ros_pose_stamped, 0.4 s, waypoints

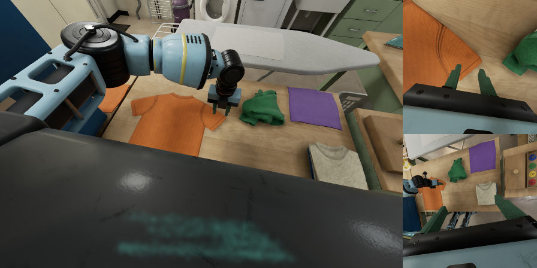R 363 -455 1299, 33 27 -91, 10 -96 -25, 110. L 513 1 858, 0 0 -100, -1 -100 0, 40. Base. Head 11 63. Camera 162 12 1321, 45 9 -89, 20 -98 0
right_pose: {position: {x: 0.3635, y: -0.4552, z: 1.2994}, orientation: {x: -0.976, y: -0.030, z: -0.172, w: 0.132}}
right_gripper: {position: 0.1100}
left_pose: {position: {x: 0.5133, y: 0.0007, z: 0.8580}, orientation: {x: 1.000, y: -0.004, z: -0.001, w: 0.002}}
left_gripper: {position: 0.0398}
base: {forward: 0.0000, left: 0.0000, turn_left: 0.000}
head: {pan: 0.201, tilt: 1.098}

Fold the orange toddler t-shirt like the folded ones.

right_pose: {position: {x: 0.3652, y: -0.4503, z: 1.2874}, orientation: {x: -0.939, y: -0.063, z: -0.269, w: 0.203}}
left_pose: {position: {x: 0.5135, y: 0.0008, z: 0.8578}, orientation: {x: 1.000, y: 0.001, z: 0.000, w: 0.000}}
base: {forward: -0.0004, left: 0.0000, turn_left: 0.000}
head: {pan: 0.203, tilt: 1.098}
